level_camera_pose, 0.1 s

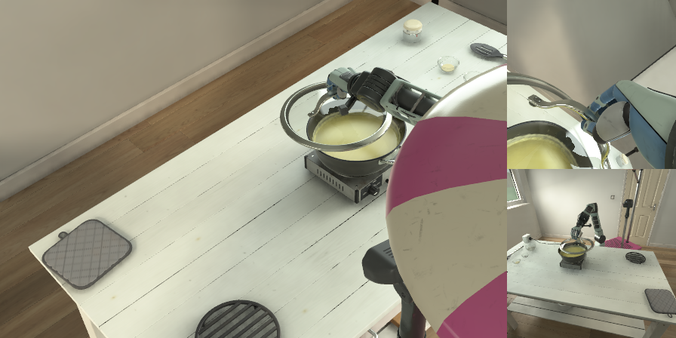R 106 1202 1533, -16 90 41, -48 -44 76, 0, tips 13 35 102, 18 46 105, 3 44 104, -11 48 101, -24 41 90. Camera 1486, -6 69 73, 100 8 0
R526801633484590541452456576000t500500500i500500500m500500500r500500500l500500500

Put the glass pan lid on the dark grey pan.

R534802634484590541452457576000t502521490i498479489m500497498r501495497l502499499
